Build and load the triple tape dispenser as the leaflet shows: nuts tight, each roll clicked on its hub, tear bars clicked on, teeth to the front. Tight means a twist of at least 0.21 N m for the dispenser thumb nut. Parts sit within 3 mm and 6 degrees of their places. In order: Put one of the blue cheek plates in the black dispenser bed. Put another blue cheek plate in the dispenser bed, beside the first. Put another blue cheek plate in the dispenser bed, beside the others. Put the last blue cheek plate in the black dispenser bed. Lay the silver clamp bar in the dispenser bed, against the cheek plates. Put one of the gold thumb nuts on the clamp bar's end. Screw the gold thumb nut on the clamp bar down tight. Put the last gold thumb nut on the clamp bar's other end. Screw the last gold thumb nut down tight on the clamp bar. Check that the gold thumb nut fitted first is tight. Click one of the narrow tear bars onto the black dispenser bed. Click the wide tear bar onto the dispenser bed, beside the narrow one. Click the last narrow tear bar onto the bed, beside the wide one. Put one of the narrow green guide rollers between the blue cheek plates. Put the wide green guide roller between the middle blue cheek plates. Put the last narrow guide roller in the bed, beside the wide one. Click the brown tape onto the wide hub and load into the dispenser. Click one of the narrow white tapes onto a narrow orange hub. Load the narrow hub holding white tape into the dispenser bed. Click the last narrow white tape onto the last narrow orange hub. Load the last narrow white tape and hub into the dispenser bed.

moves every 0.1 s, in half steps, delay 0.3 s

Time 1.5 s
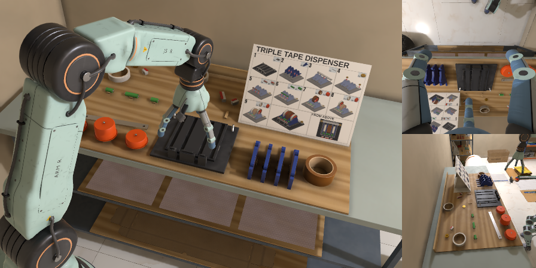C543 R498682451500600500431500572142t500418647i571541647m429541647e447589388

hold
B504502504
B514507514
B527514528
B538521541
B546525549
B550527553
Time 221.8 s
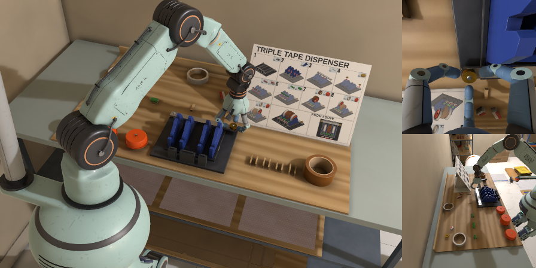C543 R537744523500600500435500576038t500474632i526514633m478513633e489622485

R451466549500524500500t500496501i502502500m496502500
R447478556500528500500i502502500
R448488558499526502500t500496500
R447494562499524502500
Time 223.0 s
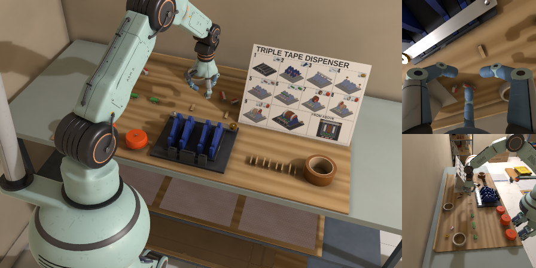C543 R508731557501600500477501597044t500470632i525515633m474515633e471618495

R449500563502522501500
R446502564502522501500
R448502560500520500500
R460502550500516500500
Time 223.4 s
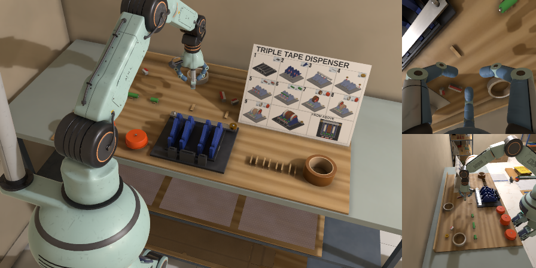C543 R496731571501600499493501600044t500470632i525515633m474515633e466623502

R476502534502510501500
R490500516
hold
hold
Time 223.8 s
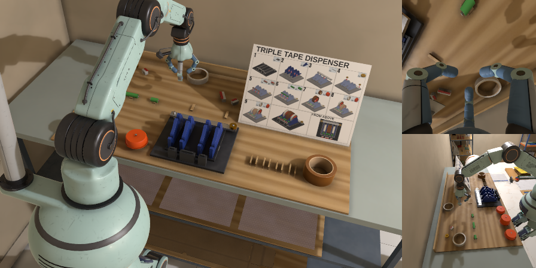C543 R487731583501600499507501600044t500470632i525515633m474515633e461630509

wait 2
B500503500
B500509500
B499516500
R496500501 B499522500
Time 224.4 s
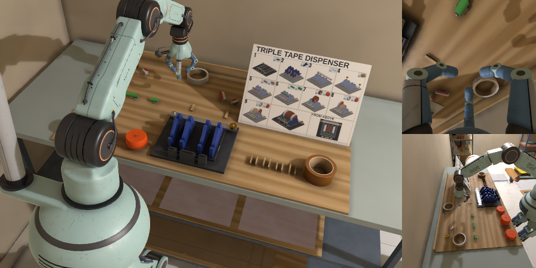C543 R486731584501600500508500600044t500470632i525515633m474515633e460631509

B499526501
B499530501
B498533500
B498534500
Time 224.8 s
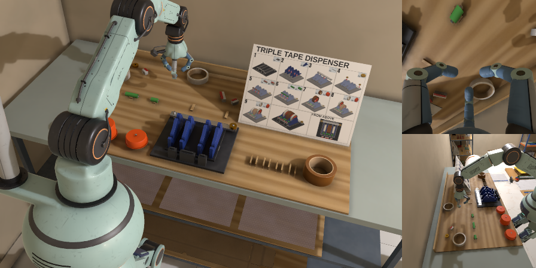C543 R480731586501600500507500600044t500470632i526515633m474515633e455631511

B498534501
B499533501
B499531500
B499527500
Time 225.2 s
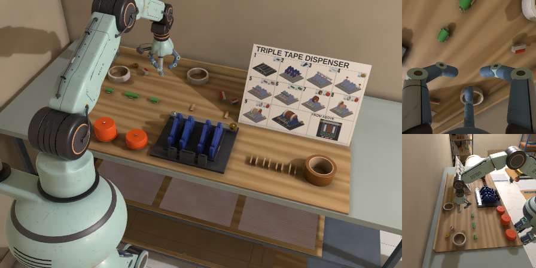C543 R466731590501600500507500600044t500470632i525515633m474515633e441631515

B499523500
B499518500
B499512500
B500506500
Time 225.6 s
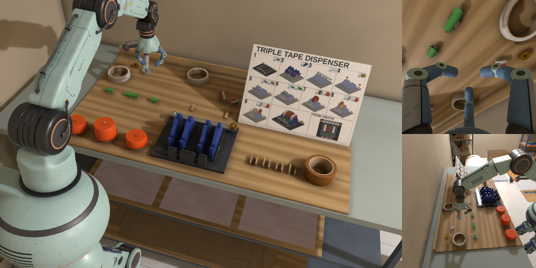C543 R453731594501600500507500600044t500470632i525515633m474515633e428631519

hold
hold
hold
hold
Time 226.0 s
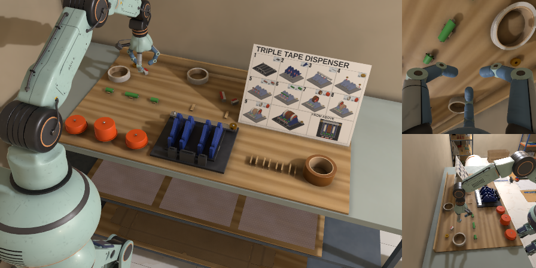C543 R447731595501600500507500600044t500470632i526515633m474515633e422631520

R494502511503500499500
R490506524504500499500
R483508537506500500500
R479508543507500498500
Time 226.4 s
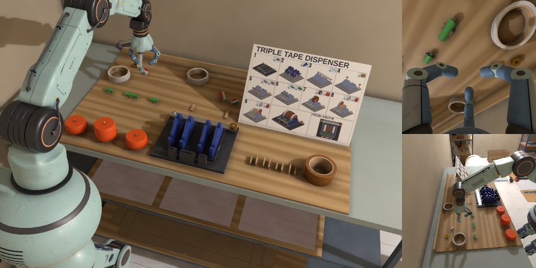C543 R447731595501600500507500600044t500470632i525515633m474515633e422631520

R477510547510498497500
R477512547509498499500
R480512546509500499500
R480514546509500499500
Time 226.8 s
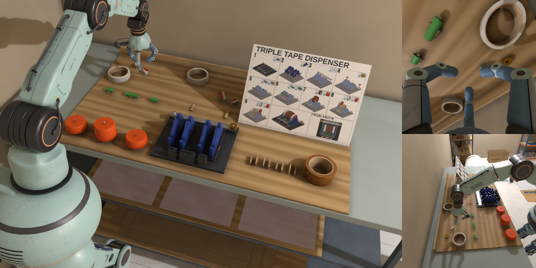C543 R444732603501600504507496600044t500470632i525515633m474515633e420636523

R482516547509500499500
R484522545509500499500
R485528543507500498500
R484530541507500498500
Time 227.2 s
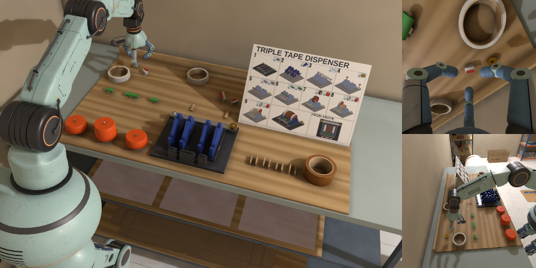C543 R439735613503599510506490599044t500470632i525515633m474515633e418643527

R486534540507500498500
R489534537507500498500
R492528529
R495516520
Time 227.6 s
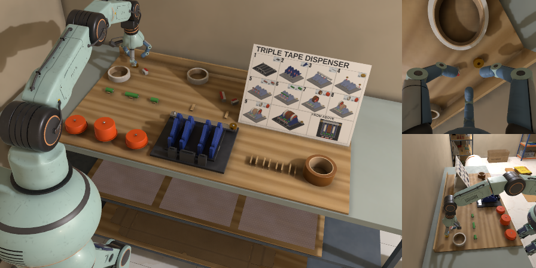C543 R436741623504599515506485599044t500470632i525515633m474515633e416655531

R497510509
hold
hold
hold
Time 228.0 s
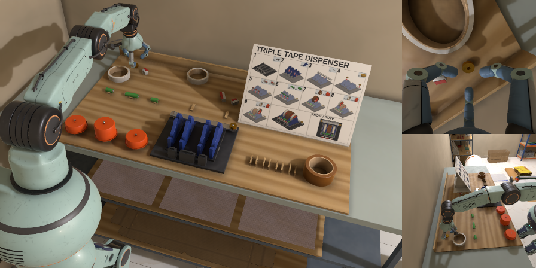C543 R434746629504598518506482598044t500470632i525515633m474515633e415669534

hold
hold
hold
R500506500
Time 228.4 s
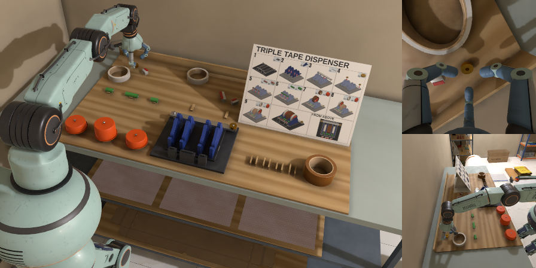C543 R434747630504598518506482598044t500470632i525515633m474515633e415670534

R499516502
R499524502
R499526502
R499526502
R499526502
R501520503
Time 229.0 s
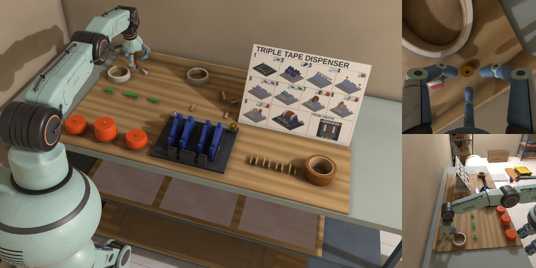C543 R434750630504598518506482598044t500470632i525515633m474515633e415674534

R499516502t500500501
R499512502
R501508503t500499503
hold
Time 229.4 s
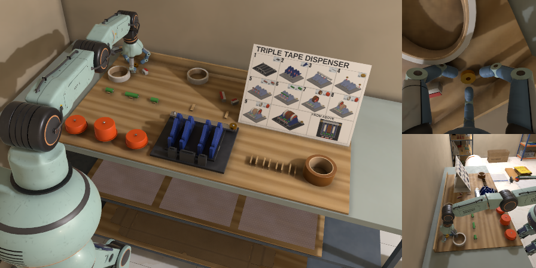C543 R434754630504598518506482598044t500470631i525515633m474515633e414682534

Rt500498504
R501508504
R501506504t500497504
hold
Rt500497503
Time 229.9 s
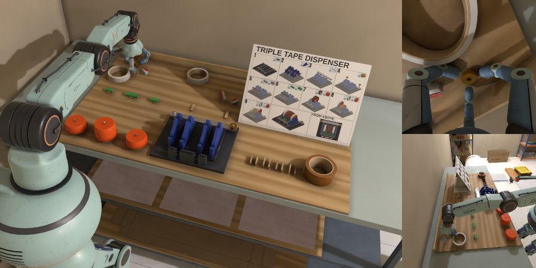C543 R434754630504598517506482598043t500472631i525515633m474515633e414683534

Rt500497503
hold
R499508502t500496503
R499506502
hold
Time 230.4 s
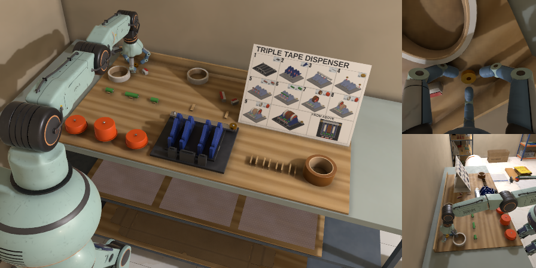C543 R434754630504598517506482598043t500471632i525515633m474515633e414683534

R501508503
hold
hold
Rt500496502
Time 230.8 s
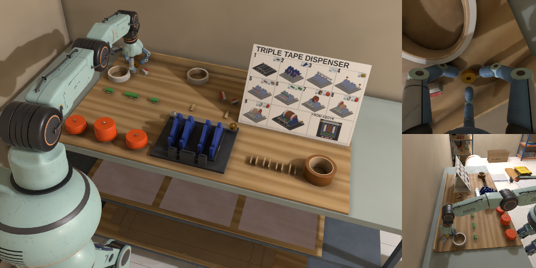C543 R434754630504598518506482598044t500471633i525515633m474515633e414680534

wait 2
R500508500t500501500i498499499m502499499
R498506499t500504499i495497498m505497498
Rt500505498i493496496m507496496
Rt500505499i493496497m506496497
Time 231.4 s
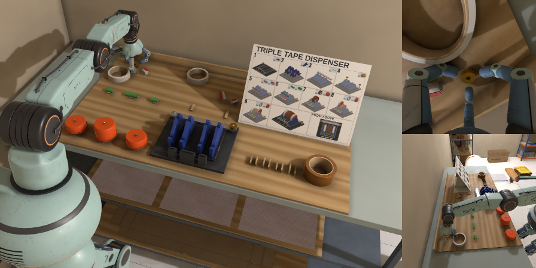C543 R434754630504598518506482598044t500470633i525515633m474515633e414681534

Rt500504499m505497498
Rt500503500m503498500
Rt500503500i498498500m503499500
R502504501t500498502i504502503m496502503
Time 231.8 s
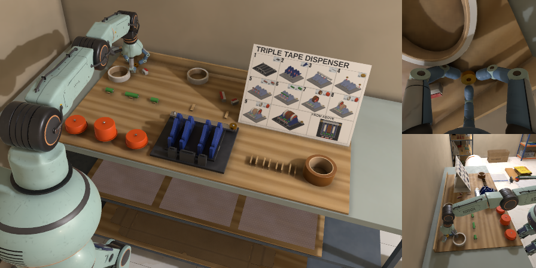C543 R434754630504598518506482598031t500475631i519511630m480511629e414678534

Rm496502503
Rt500496503i505503503
R500504500
Rt500496503
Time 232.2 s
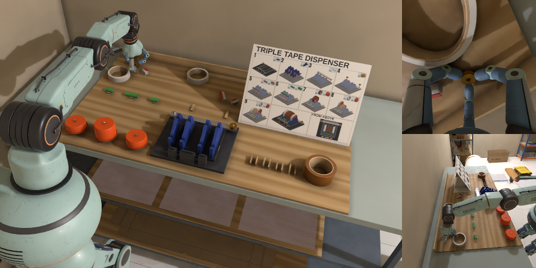C543 R434754630504598518506482598028t500478631i518510631m481511631e414678534

Rt500495503
hold
Rt500495503
Rt500494503
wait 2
Rt500503502i495498500m504498500
Rt500503501
Rt500503501i495497500m504498500
R501504503t500503500i495497499m504498500
